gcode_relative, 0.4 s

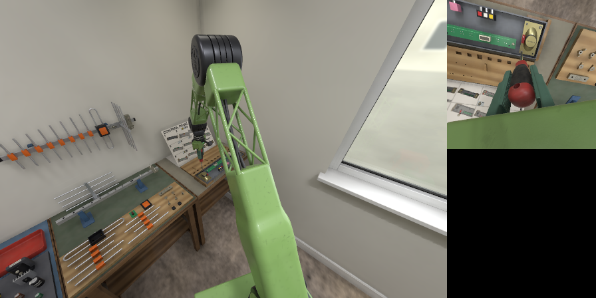R 830 92 157, 0 0 -100, -86 51 0, 32. Base. Camera 25 170 760, 79 -23 -56, -28 -96 0

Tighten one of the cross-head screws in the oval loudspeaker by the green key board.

G91 G1 X0.1 Y0.0 Z3.5 A0.0 B0.1 C2.5 S0.5
